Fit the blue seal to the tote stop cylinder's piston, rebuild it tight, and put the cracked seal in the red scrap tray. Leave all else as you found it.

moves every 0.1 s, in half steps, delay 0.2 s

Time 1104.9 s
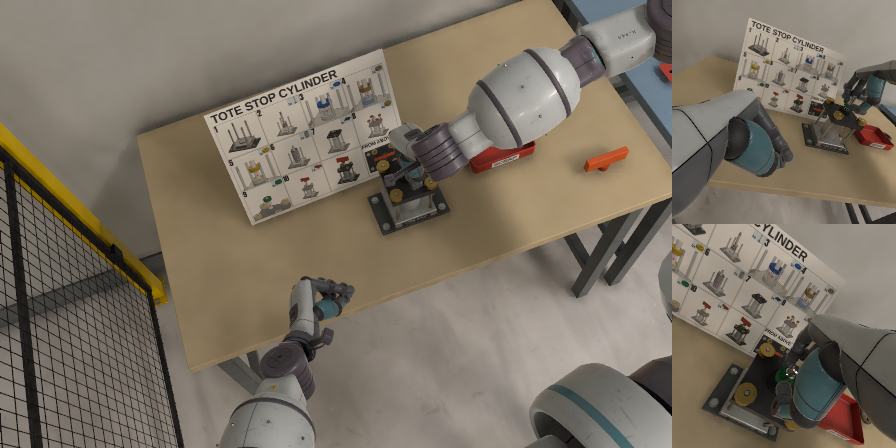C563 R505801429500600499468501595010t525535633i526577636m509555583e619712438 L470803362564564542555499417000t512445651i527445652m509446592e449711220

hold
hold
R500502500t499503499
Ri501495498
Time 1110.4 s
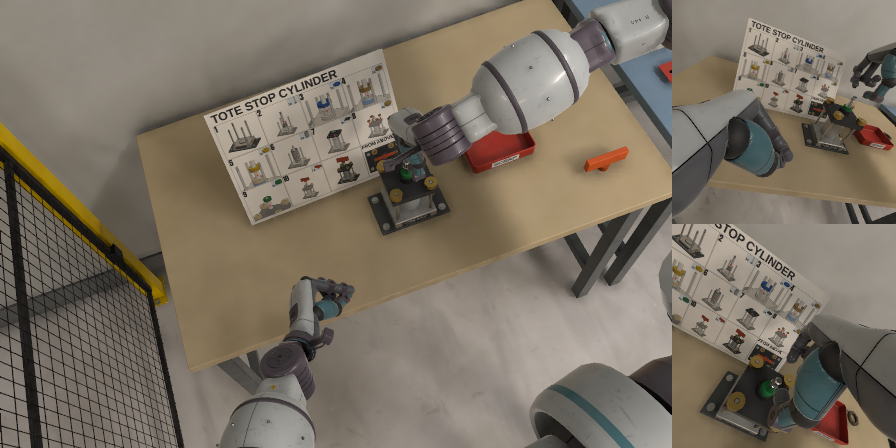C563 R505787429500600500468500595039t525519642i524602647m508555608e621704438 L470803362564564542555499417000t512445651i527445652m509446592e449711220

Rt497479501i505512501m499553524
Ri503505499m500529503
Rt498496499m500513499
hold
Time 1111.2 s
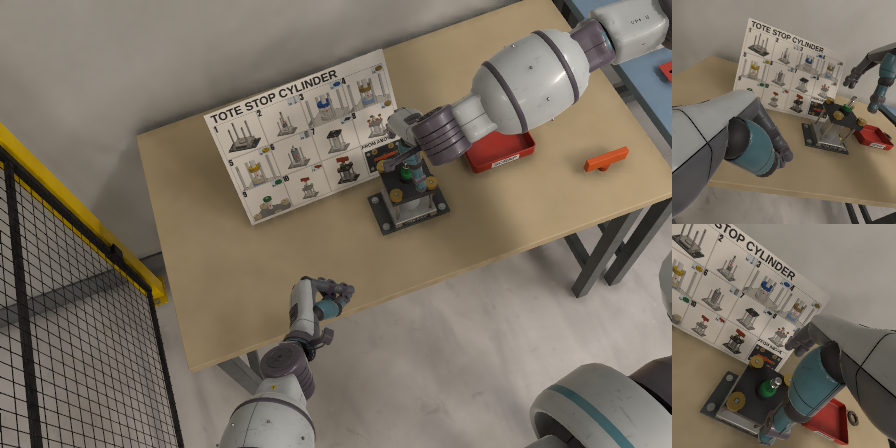C563 R505787429500600500468500595119t522486652i530630653m505630654e621704438 L470803362564564542555499417000t512445651i527445652m509446592e449711220

R582492511t500510501i500492501m500495500e580484512
R607496515502500501500t500512501i500489501m500492500e605490514
R610502517t500511500i500490500m500490500e606498510
R611516515t500510500i500490500m500489500e608508507
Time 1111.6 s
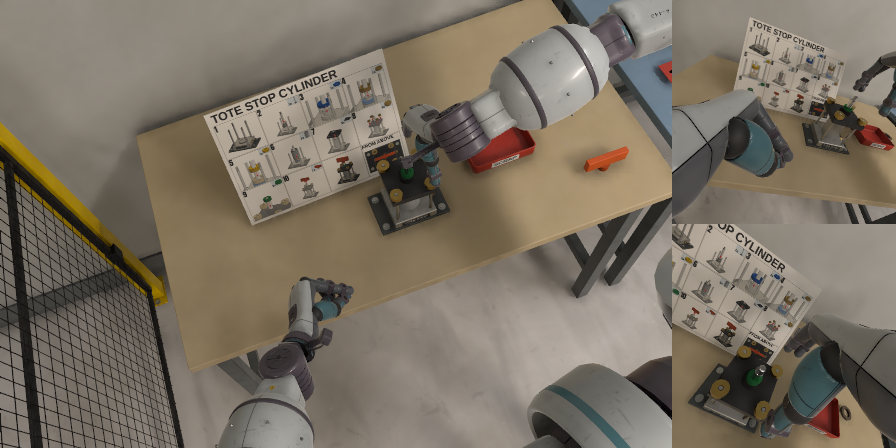C563 R518785431499600501468499595107t522496653i530621655m506625654e635702440 L470803362564564542555499417000t512445651i527445652m509446592e449711220

R607516515t499510500i500490500m500489500e610508501
R605514514500502500500t499511500i500490500m500489500e606506495
R607522513t500511500i500490500m500490500e606514491
R609524514501500498500t500511500i500489500m500490500e608516485
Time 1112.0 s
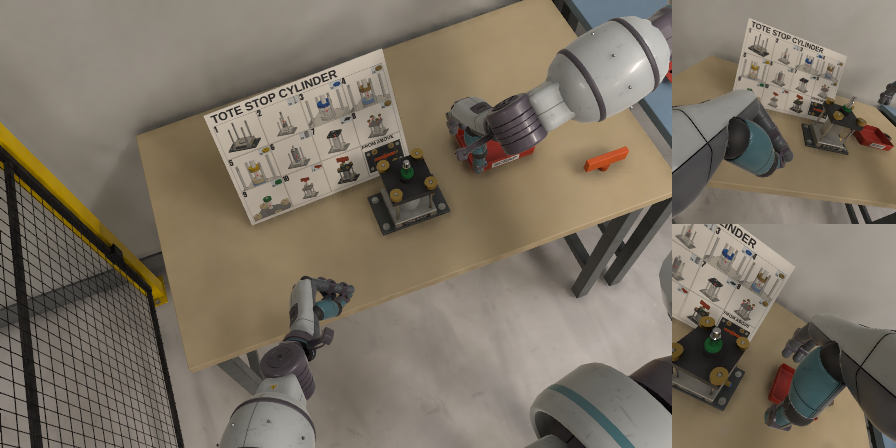C563 R542788435499600501468498595080t521509653i530608655m506611654e658703441 L470803362564564542555499417000t512445651i527445652m509446592e449711220

R607522515t500511500i500489500m500489500e611514480
R604524516t500510500i500489500m500489500e611518473
R605530514500502500500t500509500i500489500m500489500e612522467
R602528515502502501500t500507500i500495500m500489500e612522461
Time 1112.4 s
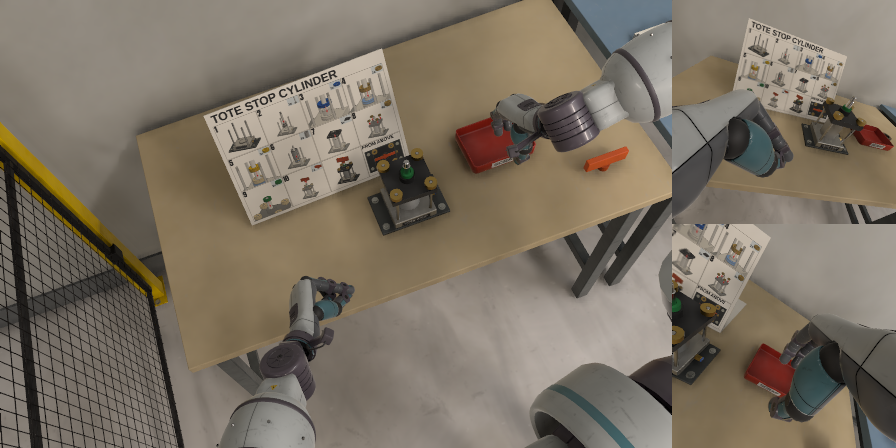C563 R568794439499600502468498595049t521524653i530592655m506596654e683707437 L470803362564564542555499417000t512445651i527445652m509446592e449711220

R602532515t500501500i500496500m500495500e608526455
R602536515t500502500m500496500e607530448
R602538515t501500500m500499500e606530441
R600542514502500501500t501508499i500494499m500497500e599528436
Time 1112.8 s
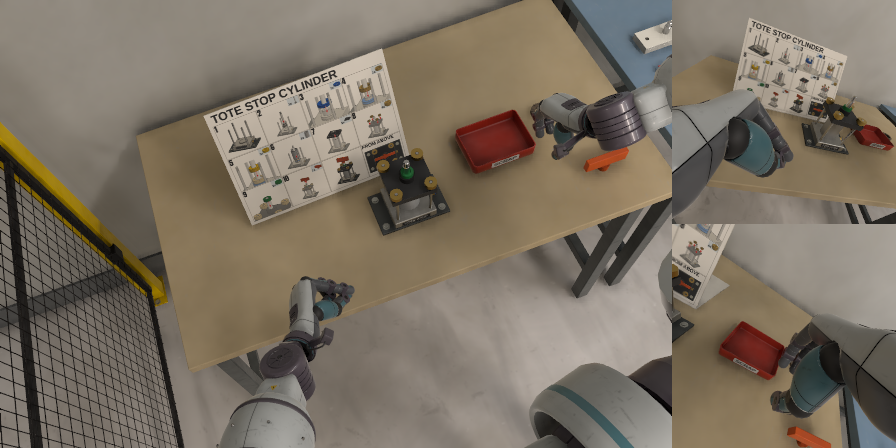C563 R587800442499600503469497595039t521527653i530587655m506588654e707713427 L470803362564564542555499417000t512445651i527445652m509446592e449711220

R599544514t500501500i500499500m500499500
R595552512t500504500i500498500m500498500
R587560511501502498500t499498500i500503500m500501500
R568568509503502499500t500499500i500502500
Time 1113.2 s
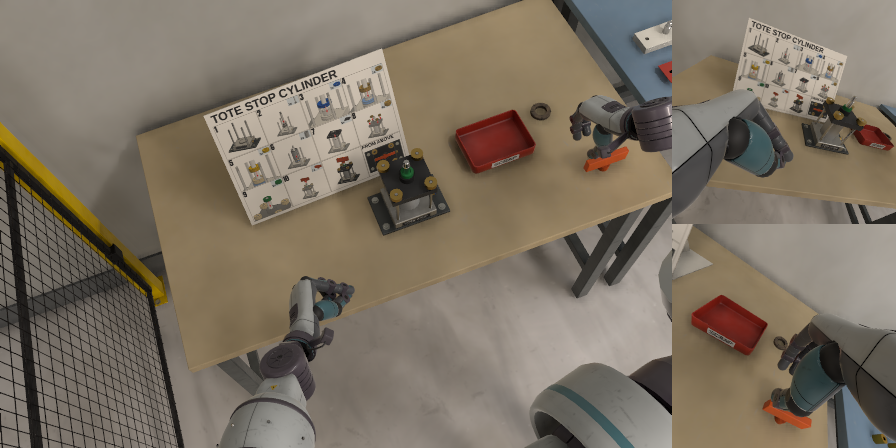C563 R611812445499600504469496595032t522532653i530584654m506585654e728720413 L470803362564564542555499417000t512445651i527445652m509446592e449711220

R545566506m500501500
R523544503
hold
R500500500
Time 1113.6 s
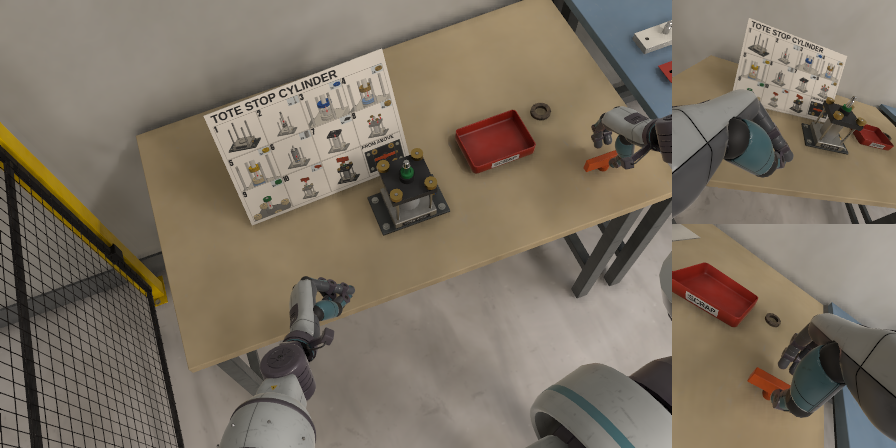C563 R619823446499600504469495595035t522530653i530586654m506586654e734724407 L470803362564564542555499417000t512445651i527445652m509446592e449711220

hold
hold
hold
hold
hold
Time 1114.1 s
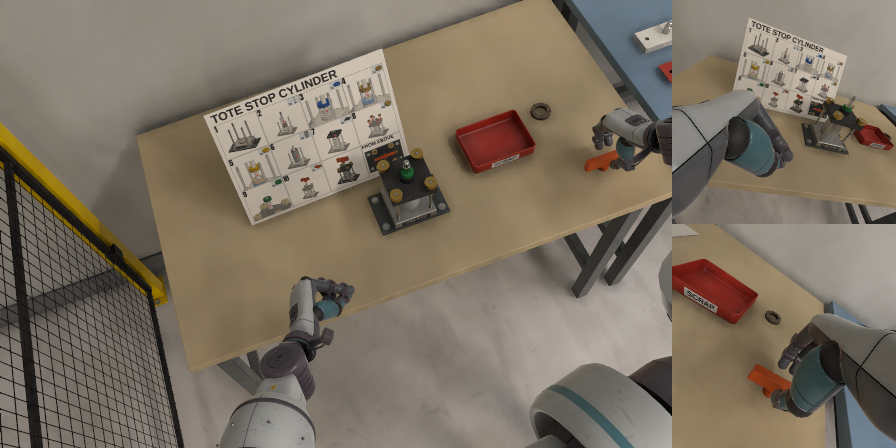C563 R619823446499600505469495595035t522530653i530586654m506586654e734724407 L470803362564564542555499417000t512445651i527445652m509446592e449711220

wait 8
R498514499
R497526501
R499528502
R500522500
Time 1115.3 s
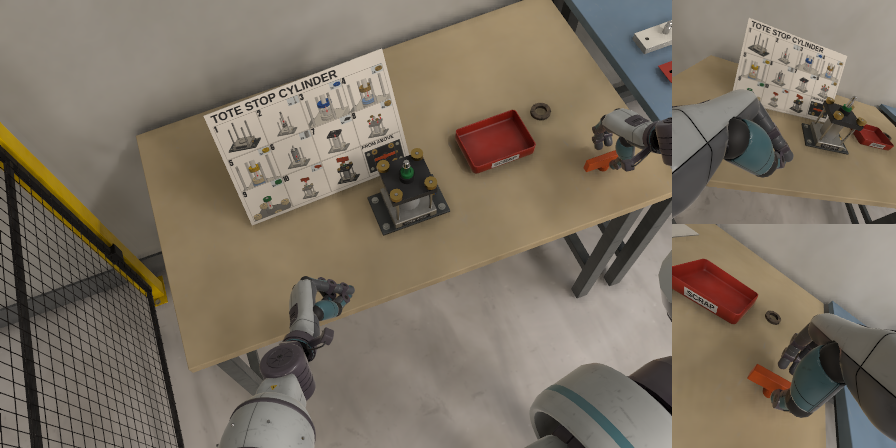C563 R619826446499600505469495595035t522530653i530586654m506586654e733725408 L470803362564564542555499417000t512445651i527445652m509446592e449711220

R500512500499498502500
hold
R500500500500500500500
hold
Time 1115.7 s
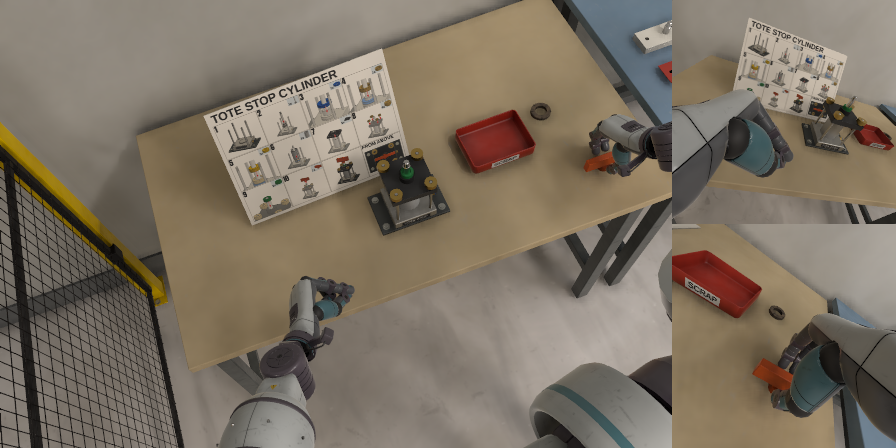C563 R619829447498600504469495595035t522530653i530586654m506586654e732725408 L470803362564564542555499417000t512445651i527445652m509446592e449711220

hold
hold
hold
hold
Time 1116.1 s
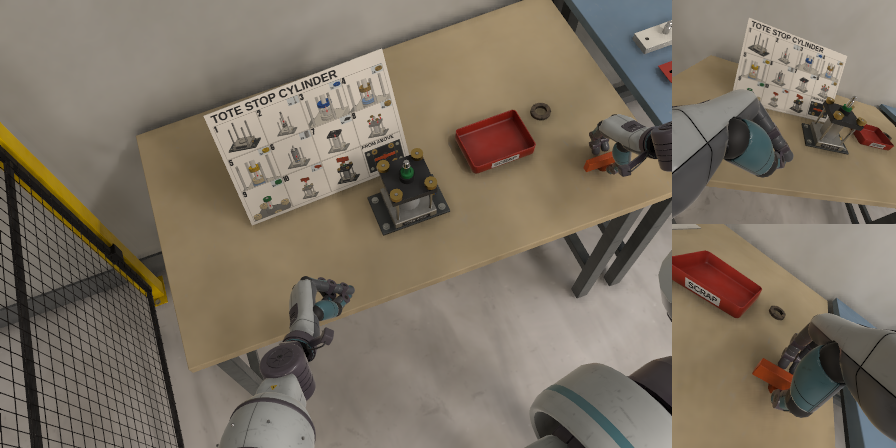C563 R619829447498600504469495595035t522530653i530586654m506586654e732725409 L470803362564564542555499417000t512445651i527445652m509446592e449711220

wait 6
R500502500
R500504500t500503500i500497500m500496500
Rt500504500i500496500
Ri500496500m500495500
Rt500503500i500496500m500495500
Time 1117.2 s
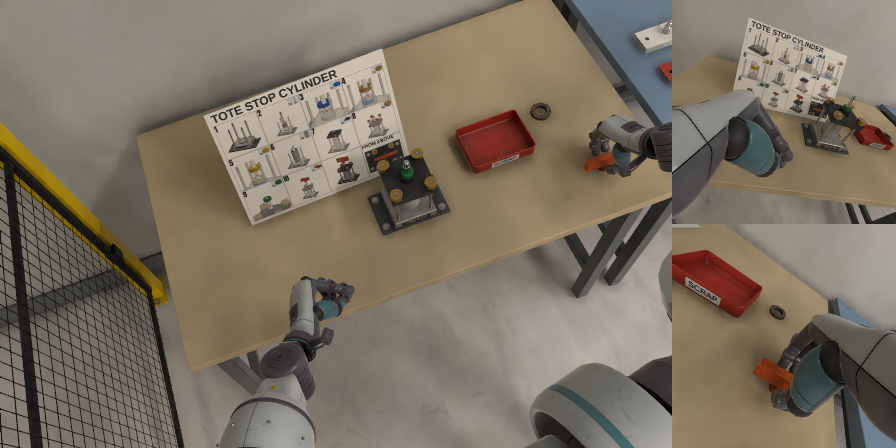C563 R619829447498600504469495595029t522533653i530583654m506583654e732725409 L470803362564564542555499417000t512445651i527445652m509446592e449711220

Rt500503500i500496500m500495500
Ri500496500m500495500
Rt499503500i500496500m500495500
Rt499503500i500496500m500495500
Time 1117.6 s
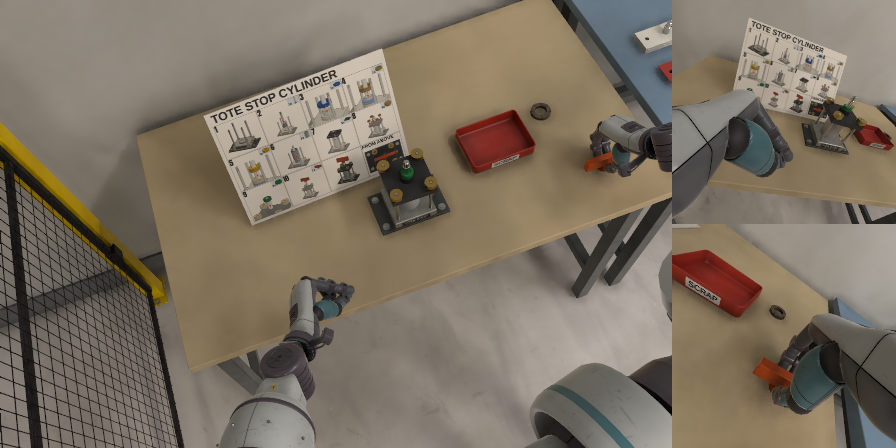C563 R619829447498600504469495595020t522536653i530578654m506577654e732725409 L470803362564564542555499417000t512445651i527445652m509446592e449711220

Rt500503500i500495500m500495500
Rt500503500i500495500m500495500
Rt500503500i500495500m500501500
Rt500499500i500499500m500499500
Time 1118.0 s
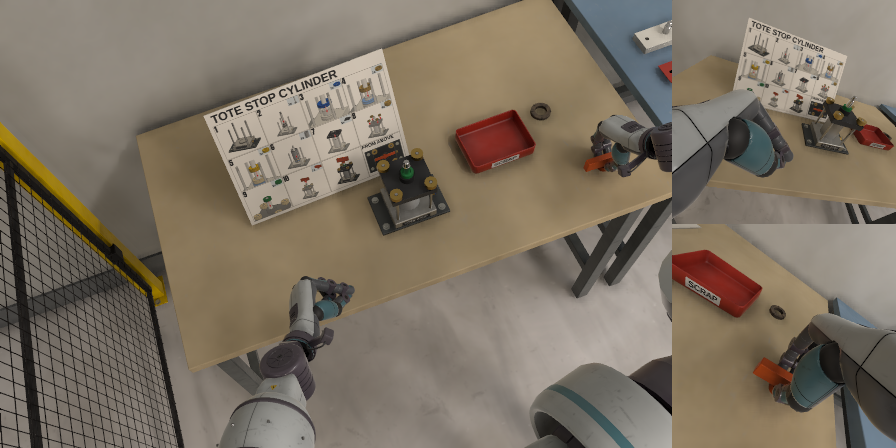C563 R619829447498600504469495595013t521539653i530573655m506572655e732725409 L470803362564564542555499417000t512445651i527445652m509446592e449711220

Rt501508498i500495498m500497499
R500494500t502517495i500490496m500493497
R500488500t502523492i499486494m501492496
R500482500
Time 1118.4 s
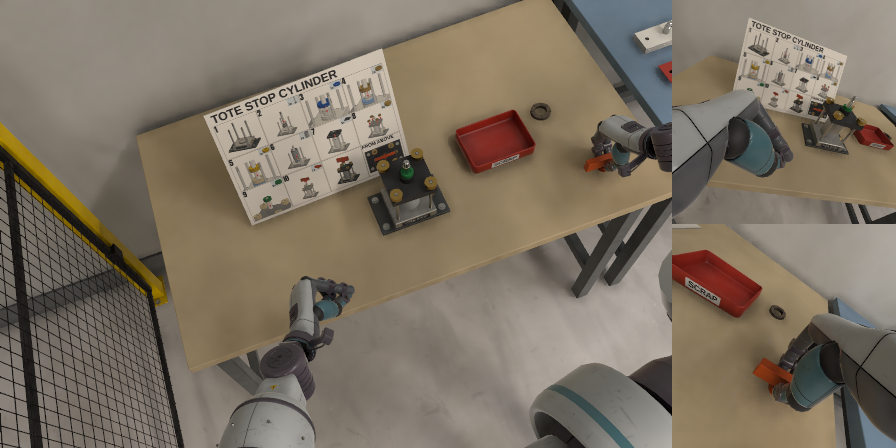C563 R619828447498600504469495595010t522541653i530571654m505571654e732725409 L470803362564564542555499417000t512445651i527445652m509446592e449711220

R498480499t502522493i499486495m501492497
R496472498
R492464499
R479452498
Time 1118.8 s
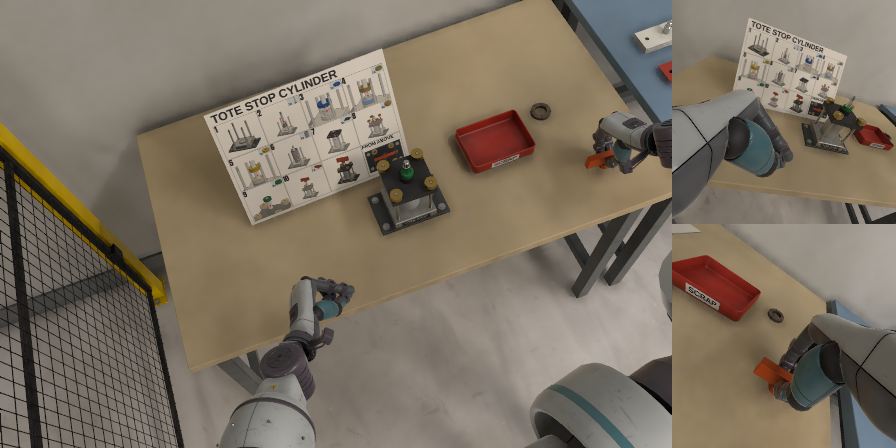C563 R618823446498600504469495595009t521541653i529571654m506571655e733725407 L470803362564564542555499417000t512445651i527445652m509446592e449711220

R462442497
R440434492
R424432489
R414436487e428474561
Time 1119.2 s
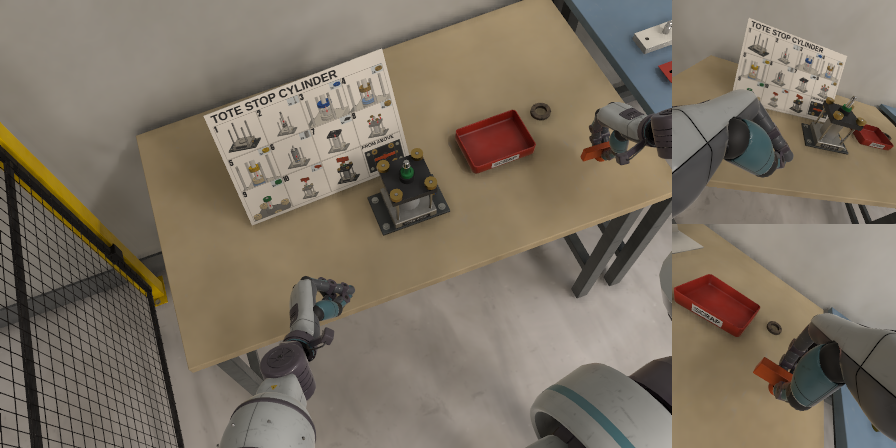C563 R609810445498600505469495595009t521541653i529571654m506571655e730723411 L470803362564564542555499417000t512445651i527445652m509446592e449711220

R408444487e415470566
R406448486e407468565
R404452485e402470561
R401454486e398472556
